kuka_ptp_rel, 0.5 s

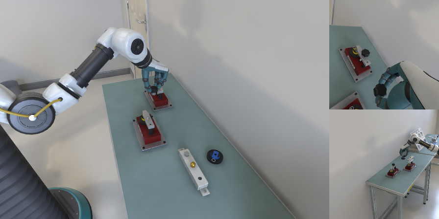R joints 36 23 83 22 -83 -1, 594 -389 176, 0 0 -100, 100 -3 0, 26, tips 15 24 124, 24 65 126, 6 65 125, -10 42 56, -22 42 51. Torso joints 444. Base. Camera 147 -814 548, 61 50 -62, 64 -77 0

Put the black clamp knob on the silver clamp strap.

PTP_REL {A1 -0.86, A2 7.00, A3 -0.92, A4 18.95, A5 -1.44, A6 -18.57}
GRIP(10.8)
